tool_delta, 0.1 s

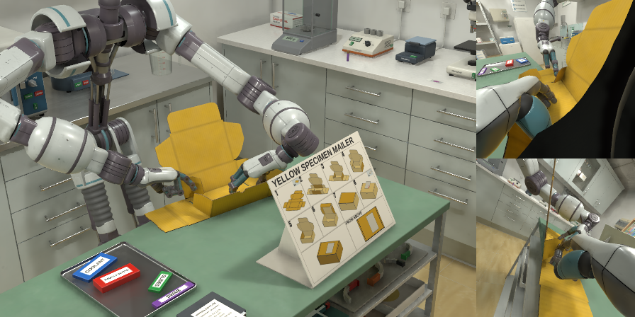R -226 1000 1827, 30 95 13, 86 -33 40, 0, tips 45 96 117, 40 136 149, 7 50 80. L 5 999 1921, -30 88 36, 84 7 54, 82, tips 24 -8 154, 30 -110 155, 7 -110 154. Base. Camera 1905, -1 42 91, 100 2 0

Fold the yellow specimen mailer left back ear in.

R504505503502501497500t500500500i500501500m500500500 L498501507500500500501t498501500i500500500m499500501 B500500500
